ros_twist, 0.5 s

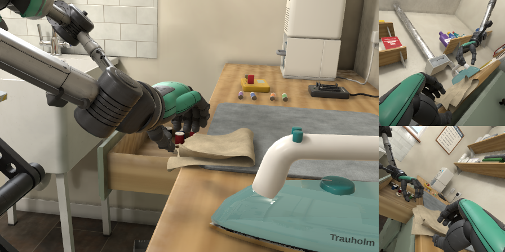R 497 -88 250, 17 55 -82, 23 78 58, 27, tips 15 26 124, 21 67 125, 4 68 126, -13 68 122, -28 70 109. L 449 138 189, 59 -59 -54, -38 39 -84, 38, tips 15 -20 124, 21 -73 125, 4 -73 125, -12 -74 122, -28 -75 109. Camera 607 -720 471, -13 94 -31, 99 15 3

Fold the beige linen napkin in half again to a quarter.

right_twist: {linear: {x: 0.000, y: -0.001, z: 0.000}, angular: {x: 0.00, y: 0.00, z: 0.00}}
right_gripper: {position: 0.027}
right_thumb: {thumb_x: 0.000, thumb_y: 0.000, thumb_z: 0.000}
right_index: {index_x: 0.000, index_y: 0.000, index_z: 0.000}
right_middle: {middle_x: 0.000, middle_y: 0.000, middle_z: 0.000}
right_ring: {ring_x: 0.000, ring_y: 0.000, ring_z: 0.000}
right_little: {little_x: 0.000, little_y: 0.000, little_z: 0.000}
left_twist: {linear: {x: 0.015, y: -0.131, z: 0.039}, angular: {x: -0.03, y: -0.03, z: 0.57}}
left_gripper: {position: 0.023}
left_thumb: {thumb_x: 0.001, thumb_y: -0.013, thumb_z: -0.002}
left_index: {index_x: 0.000, index_y: 0.006, index_z: -0.001}
left_middle: {middle_x: 0.000, middle_y: 0.003, middle_z: 0.000}
left_ring: {ring_x: 0.000, ring_y: 0.003, ring_z: 0.000}
left_little: {little_x: 0.000, little_y: 0.003, little_z: 0.000}
